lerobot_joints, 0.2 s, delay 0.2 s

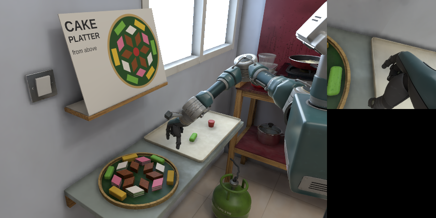R joints 103 57 -121 118 -130 76 -62, 521 -237 67, 6 11 -99, 72 -69 -4, 52, tips 15 1 124, 15 93 126, 6 43 74, -10 41 66, -21 40 59. Torso joints 625. Base. Camera 238 673 666, 31 -85 -42, -94 -34 1
{"j1.pos": 102.9, "j2.pos": 57.3, "j3.pos": -121.0, "j4.pos": 118.5, "j5.pos": -130.3, "j6.pos": 75.8, "j7.pos": -62.4, "grip.pos": 54, "thumb_x.pos": 14.7, "thumb_y.pos": 1.1, "thumb_z.pos": 124.2, "index_x.pos": 14.9, "index_y.pos": 92.8, "index_z.pos": 125.6, "middle_x.pos": 6.1, "middle_y.pos": 43.3, "middle_z.pos": 74.0, "ring_x.pos": -9.8, "ring_y.pos": 40.6, "ring_z.pos": 65.9, "little_x.pos": -21.4, "little_y.pos": 39.6, "little_z.pos": 59.0, "t1.pos": 624.5, "forward.pos": 0.0, "left.pos": 0.0, "turn_left.pos": 0.0}

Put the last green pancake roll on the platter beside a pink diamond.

{"j1.pos": 104.6, "j2.pos": 56.6, "j3.pos": -122.0, "j4.pos": 116.7, "j5.pos": -123.8, "j6.pos": 85.7, "j7.pos": -52.3, "grip.pos": 54, "thumb_x.pos": 15.2, "thumb_y.pos": 0.4, "thumb_z.pos": 124.2, "index_x.pos": 14.9, "index_y.pos": 92.5, "index_z.pos": 125.6, "middle_x.pos": 6.1, "middle_y.pos": 43.3, "middle_z.pos": 73.5, "ring_x.pos": -9.9, "ring_y.pos": 40.6, "ring_z.pos": 66.0, "little_x.pos": -21.3, "little_y.pos": 39.6, "little_z.pos": 58.6, "t1.pos": 621.9, "forward.pos": -0.1, "left.pos": 0.2, "turn_left.pos": 0.0}
